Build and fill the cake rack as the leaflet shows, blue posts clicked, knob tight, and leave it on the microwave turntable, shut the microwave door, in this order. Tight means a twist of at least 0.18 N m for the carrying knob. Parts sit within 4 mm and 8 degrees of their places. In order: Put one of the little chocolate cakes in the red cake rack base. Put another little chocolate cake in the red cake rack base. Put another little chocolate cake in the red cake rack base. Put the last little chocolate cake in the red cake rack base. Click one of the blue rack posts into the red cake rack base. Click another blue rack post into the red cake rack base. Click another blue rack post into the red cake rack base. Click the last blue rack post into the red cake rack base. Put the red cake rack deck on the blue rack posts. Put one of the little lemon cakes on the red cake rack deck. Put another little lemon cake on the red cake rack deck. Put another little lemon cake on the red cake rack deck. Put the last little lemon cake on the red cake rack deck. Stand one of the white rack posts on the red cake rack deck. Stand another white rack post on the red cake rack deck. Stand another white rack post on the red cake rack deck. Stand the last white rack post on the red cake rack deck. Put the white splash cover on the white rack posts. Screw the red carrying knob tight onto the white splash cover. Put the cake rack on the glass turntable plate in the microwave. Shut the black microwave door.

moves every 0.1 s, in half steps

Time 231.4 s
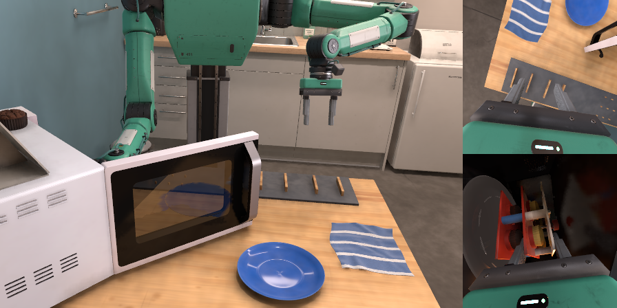C523 R392617450430500428500400500051e426615584 L565598534502597475400500491062e637530605

R489510492498500502500
hold
hold
hold
R499494504
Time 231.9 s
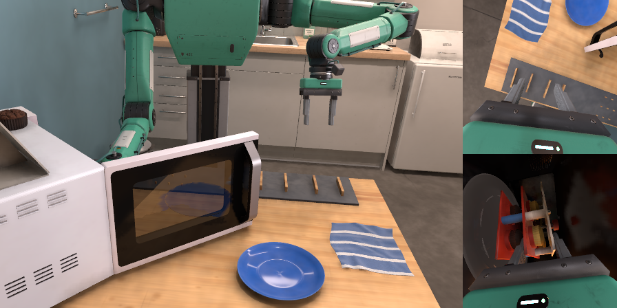C523 R391619450430501428499400499051e425614582 L565598534502597475400500491062e637530605

hold
hold
R497498504
R497502504
R500504502
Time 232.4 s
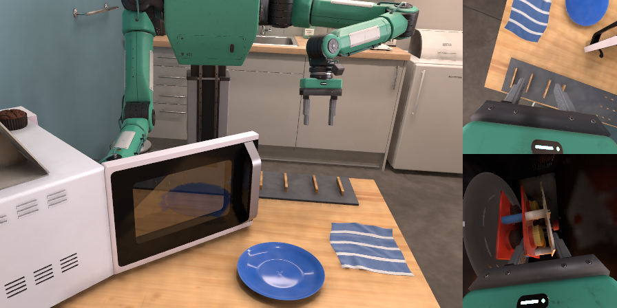C523 R391621450430501429500400499051e425614582 L565598534502597475400500491062e637530605

R500502502
R500502502
R497504504
R497506504
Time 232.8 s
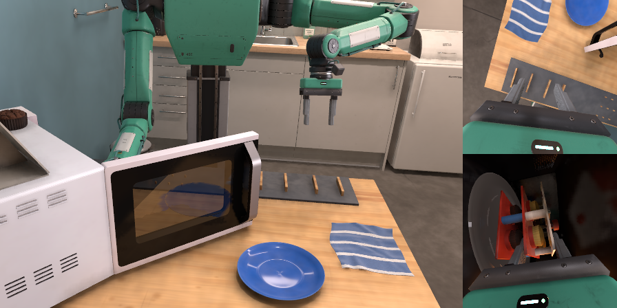C523 R392622450430500428500400500051e424614582 L565598534502597475400500491062e637530605

R497510504
R498514502
R498500502
hold
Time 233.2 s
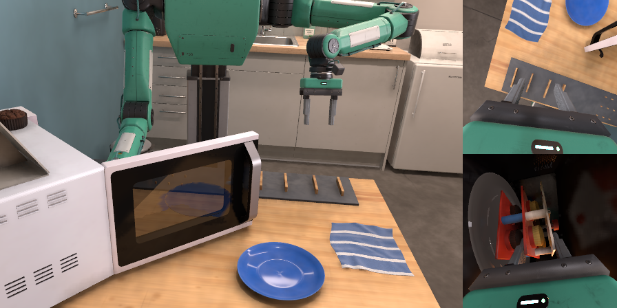C523 R392622450430499428501400500051e424614582 L565598534502597475400500491062e637530605

hold
hold
hold
hold
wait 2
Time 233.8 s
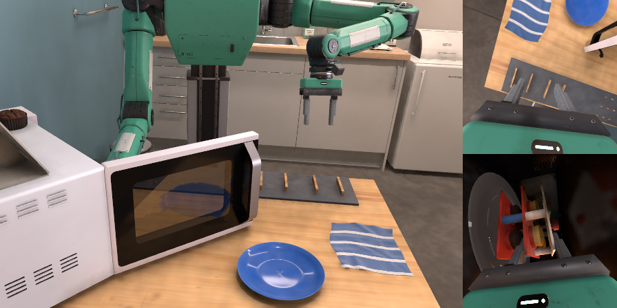C523 R392622450430499428501400500051e424614582 L565598534502597475400500491062e637530605

R496500501500500500511
hold
hold
hold
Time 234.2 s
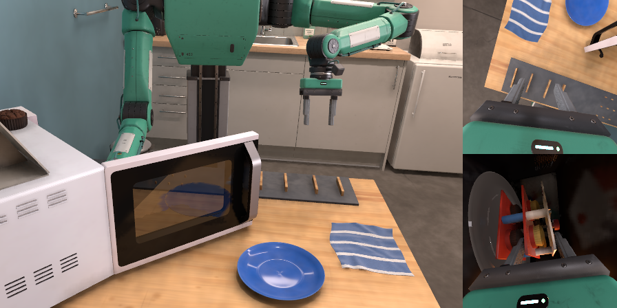C523 R391622450430499428501400500062e424614582 L565598534502597475400500491062e637530605

R499496504
R508498513
R519498523
R530498532
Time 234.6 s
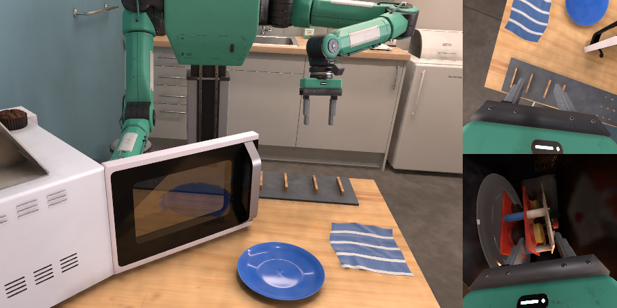C523 R394622453430499428501400500062e425615584 L565598534502597475400500491062e637530605

R535498539
R538500544
R540498546
R549498555
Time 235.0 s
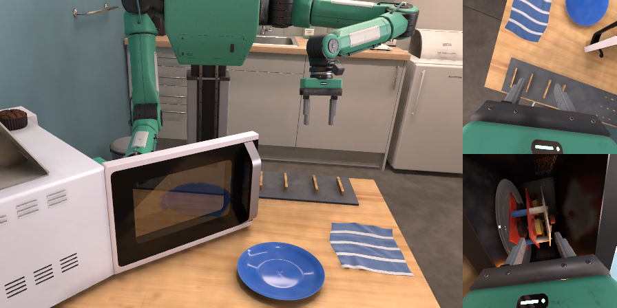C523 R403622462430499428501400500062e430619593 L565598534502597475400500491062e637530605

R560498565
R569494570
R571490569
R548492543e492508525
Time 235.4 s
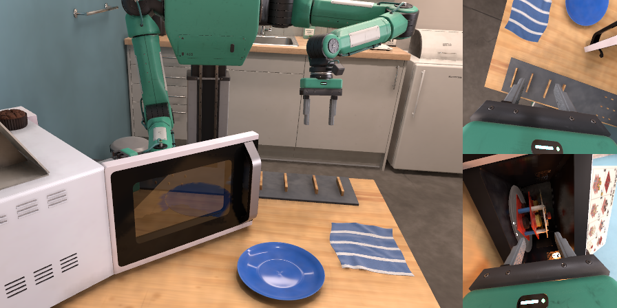C523 R418621476430500428500400500062e438622606 L566598534502597475400500491062e637530605

R516496516e445506492
Re427502476
R494500499e429498470
R498498500e432494468
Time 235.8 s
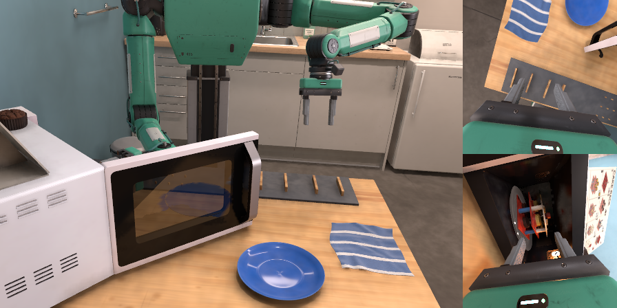C523 R419621476430499429501400501062e425623603 L565598534502597475400500491062e637530604

R506494503501500496460e448492470
R523486511500504486460e494494483
R538478515499508476460
R545472510498510469465
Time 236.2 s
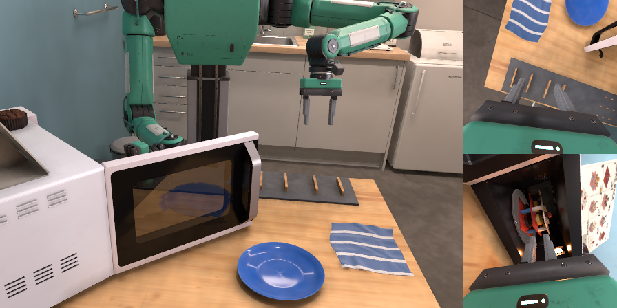C523 R425618478428507431489401501006e422622600 L565598534502597475400500491062e637530605

R542468502499510465500
R537466495499510465500
R537464493499510465500
R538462491499512465500e552476463
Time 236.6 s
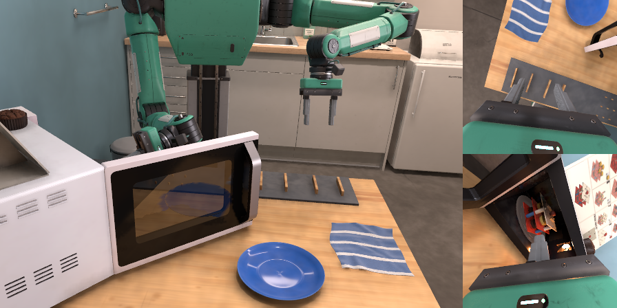C523 R434611477427525437464407504000e436619596 L565598534502597475400500491062e637530605

R540462491499512464500e537474455
R540462491499510464500e525472451
R540462491499510465500e523470451
R540462491499510465500e523466451
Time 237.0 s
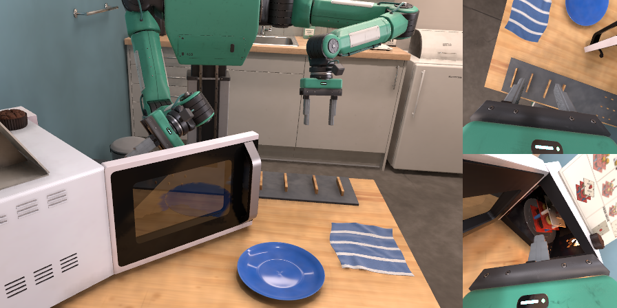C523 R443603474431543442442419509000e442613586 L565598534502597475400500491062e637530605

R542462492499510464500e523466451
R542462492499510464500e532464456
R544462492499510465500e528462456
R542460492499512465500e524460455
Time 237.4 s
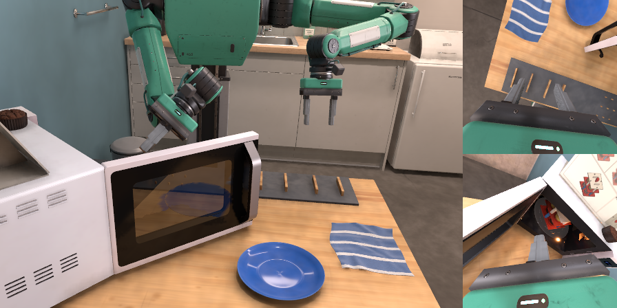C523 R452595472440559446424437515000e447606577 L565598534502597475400500491062e637530605

R542460492499512464500e519458454
R542460492499510464500e520458458
R544462492499510465500e518458460
R546466490499510465500e519460464
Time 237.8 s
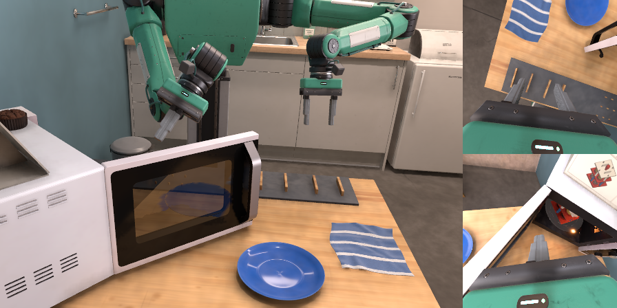C523 R462587470453573450412459523000e451598569 L565598534502597475400500491062e637530605

R552468489499510465500e527458469
R560470486499510465500e525456467
R575474482498508467500e515450462
R590484476500506472500e508446457
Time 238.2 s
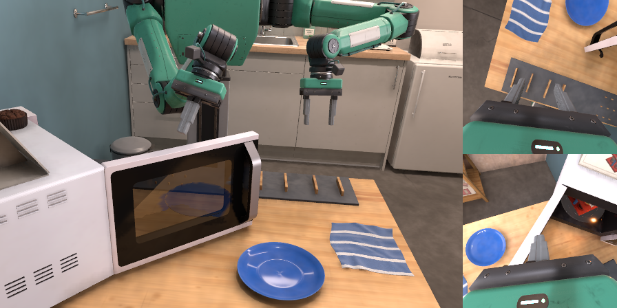C523 R477582466468582452406481529000e456589562 L565598534502597475400500491062e637530605

R599492473500506474500e508440457
R601498474499506476500e508440459
R592498477499506478500e507440463
R567498483499504482500e504452470
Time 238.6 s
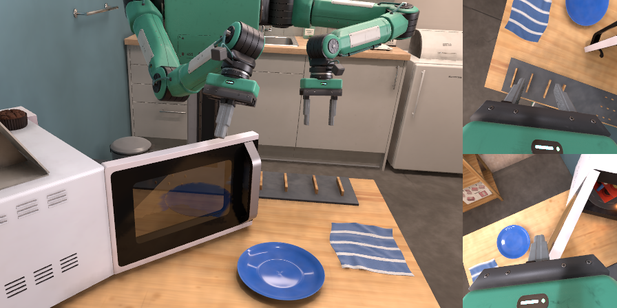C523 R497582460479586454406496534000e457577553 L565598534502597475400500491062e637530605

R540498489500502488500e502466482
R515500496e501484490
Re501494496
hold
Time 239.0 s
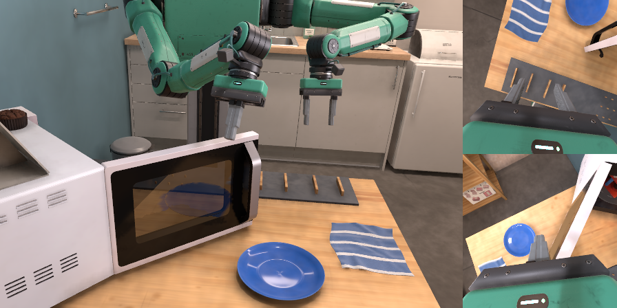C523 R501582459482587454406499535000e457573551 L565598534502597475400500491062e637530605

R498496502
R497502504
R497516504e486504496
R495534505498500498500e478514497
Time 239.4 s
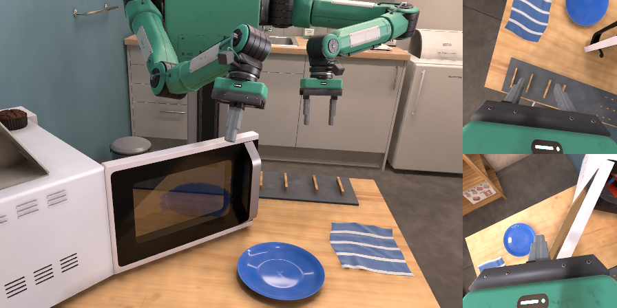C523 R501585459482587453406499535000e456573551 L566598534502597475400500491062e637530605

R493552507e481524505
R492558511
R489550519
R484534528
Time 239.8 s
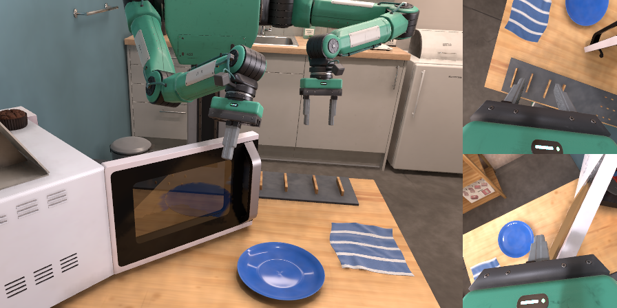C523 R499596462483587453406500535000e452580554 L565598534502597475400500491062e637530605

R477518535500498500500
R470504540
R465498550500496500500
R455498560500494500500
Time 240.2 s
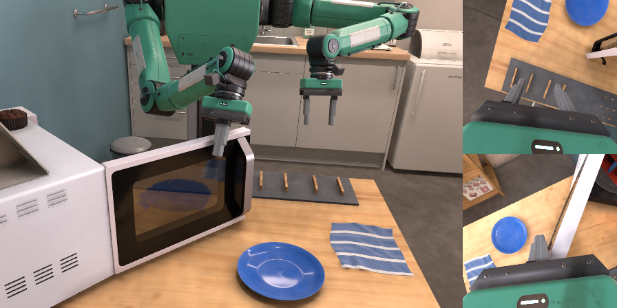C523 R493597471484586452405501532000e447590559 L565598534502597475400500491062e637530605

R446500569500492500500
R435498572500492500500e454556542
R428498571500492500500
R424500566500492500500
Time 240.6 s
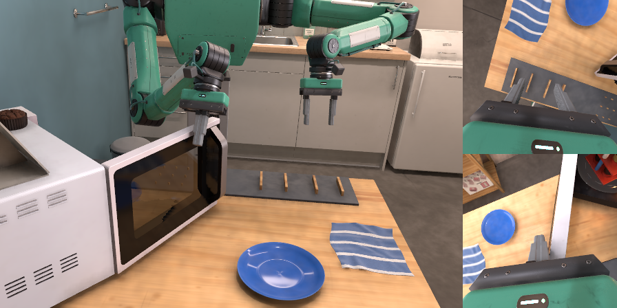C523 R480597486488586451404501526000e436602568 L565598534502597475400500491062e637530605

R417500557500492502500
R412498550502492502500
R409498544502492500500
R406500537500492500500
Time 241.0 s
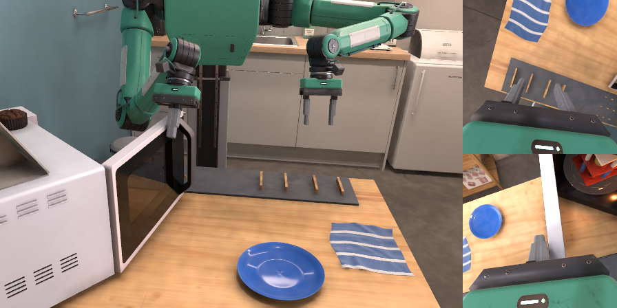C523 R462597496491586450402501520000e422610575 L565598534502597475400500491062e637530605

R403500529500492500500e410512522
R404498523502492500500e409504518
R405498513502492500500
R412498506500492500500
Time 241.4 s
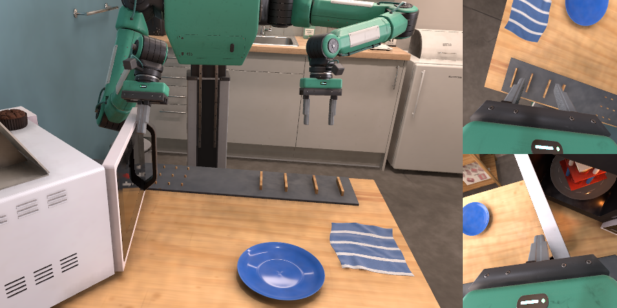C523 R442597500494587450401501514000e404612581 L565598534502597475400500491062e637530605

R419498501500492502500
R426498498500492502500
R432500493500494500500
R439500489500494500500
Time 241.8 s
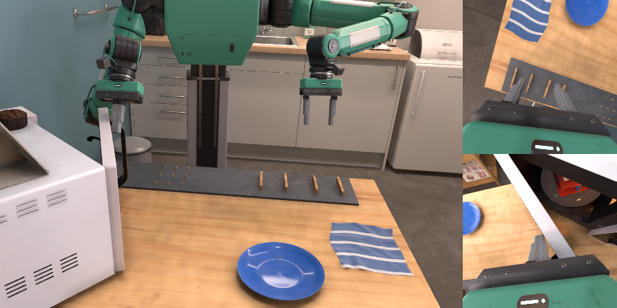C523 R427597499497587450400501508000e393612585 L565598534502597475400500491062e637530605

R443498488
R447498487500496500500
R453498487500496500500
R458498486500496500500
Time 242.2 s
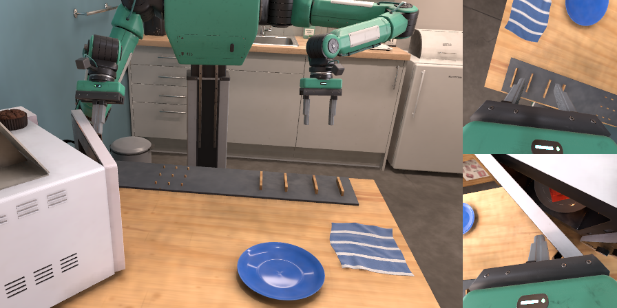C523 R416597496498587450400501505000e386610587 L565598534502597475400500491062e637530605

R461498487498496500500
R462498485498496500500
R466500485500496500500
R468498485
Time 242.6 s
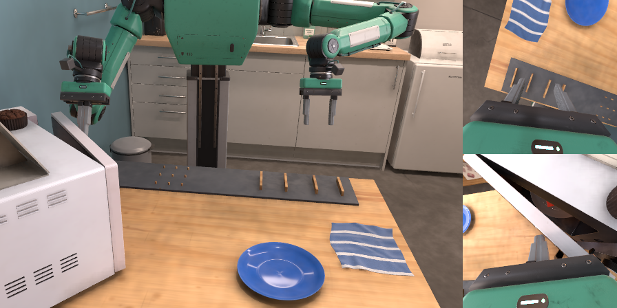C523 R409597492500586450400501502000e382608587 L565598534502597475400500491062e637530605

R473498488500498500500
R479498491
R489498494
R496498499
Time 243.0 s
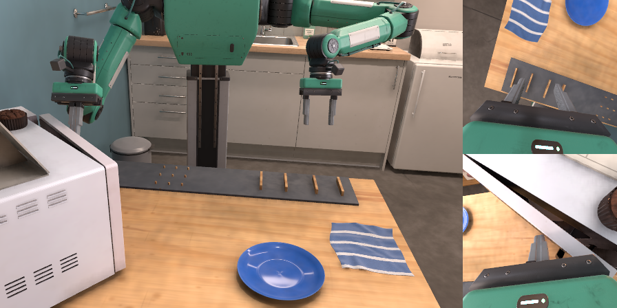C523 R405597490500586450400501501000e380607587 L565598534502597475400500491062e637530605

hold
hold
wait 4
R500498502500498500500
R496498499
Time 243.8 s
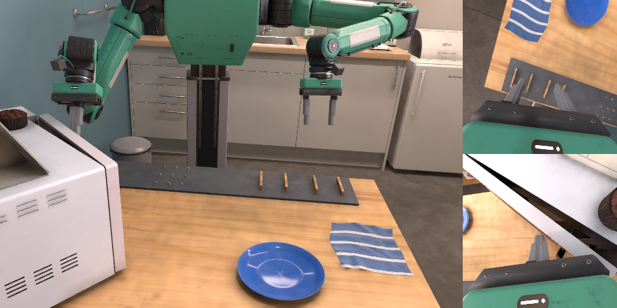C523 R405597490501587450400501500000e380607587 L565598534502597475400500491062e637530605

R492498497500498502500
R490500497
R489500494
R489498494
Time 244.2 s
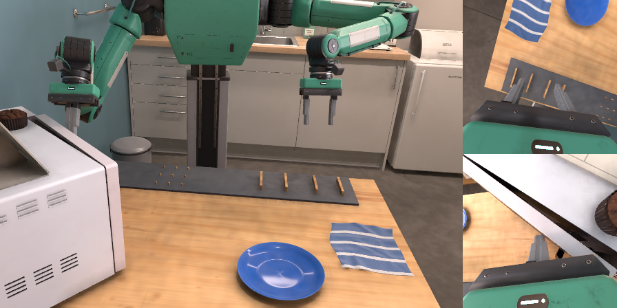C523 R403598489500587450400500500000e379606586 L565598534502597475400500491062e637530605

R491498495500498500500
R490498497
R491498495
R487498492
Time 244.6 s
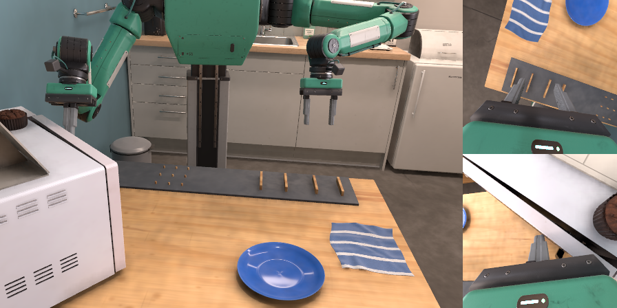C523 R402597488501587450400500498000e378606586 L566598535502597475400500491062e637530605

R485498490
R484498488
R482498487
R484498488498500502500
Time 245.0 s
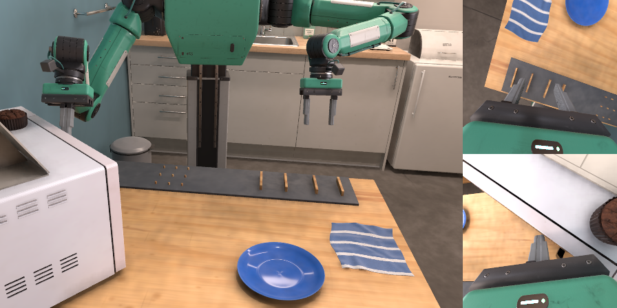C523 R401597487502587451400501498000e377605585 L565598535502597475400500491062e637530605

R496500499500500500500
R498500500498502502500
hold
R496500499
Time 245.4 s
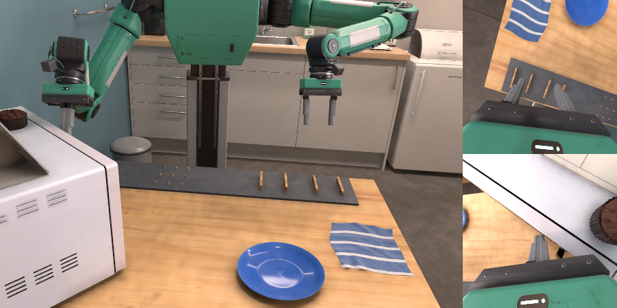C523 R401597487501587451400500498000e377605585 L565598534502597475400500491062e637530605

hold
hold
R505496509
R517490523498500502540
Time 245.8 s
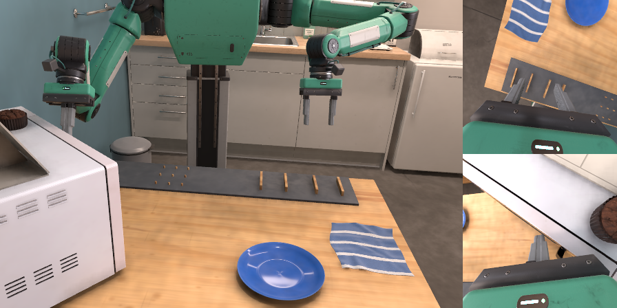C523 R402597488501587450400500499000e377605585 L565598534502597475400500491062e637530605

R540482544500500500540
R556474562500500500540
R565472570500500500529
R567474572
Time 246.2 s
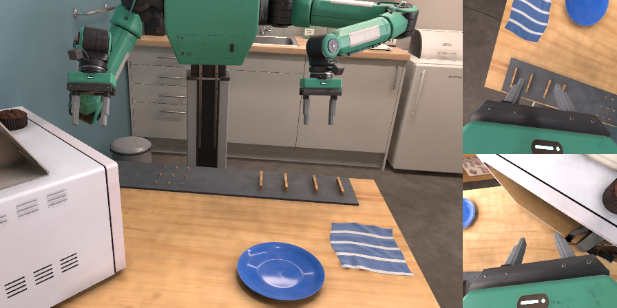C523 R414592500500586450400499499060e381608587 L565598534502597475400500491062e637530605

R567476572
R561478567e511502493
R547482551e478484487
R530488534e462474485
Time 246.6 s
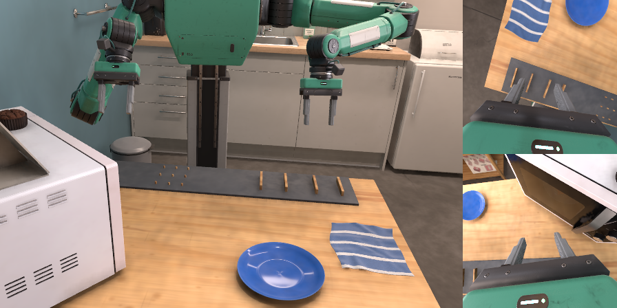C523 R426588512500586450400499499060e382608586 L565598534502597475400500491062e637530605

R512494518e473480490
R503498506
hold
hold
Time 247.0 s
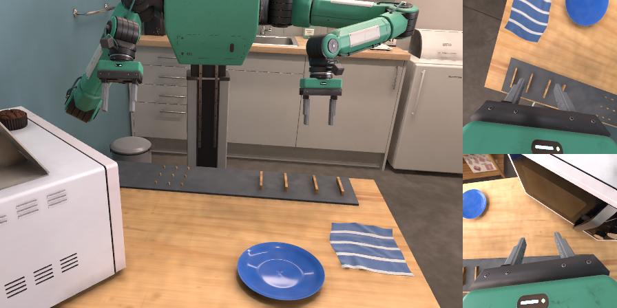C523 R427587513500587450400500499060e379606585 L565598534502597475400500491062e637530605

hold
hold
hold
hold
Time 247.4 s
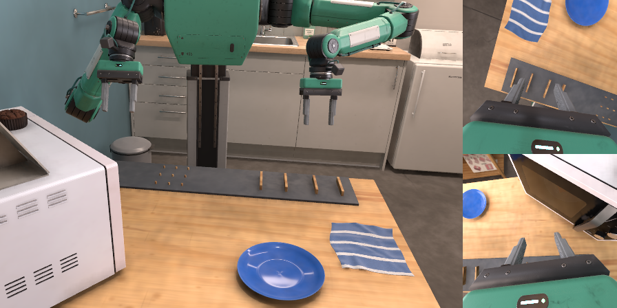C523 R427587513500587450400500499060e379606585 L565598534502597475400500491062e637530605

hold
hold
hold
hold
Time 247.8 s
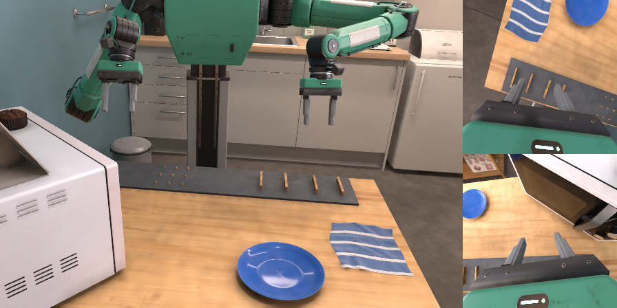C523 R427587513500587450400500499060e379606585 L565598534502597475400500491062e637530605

done
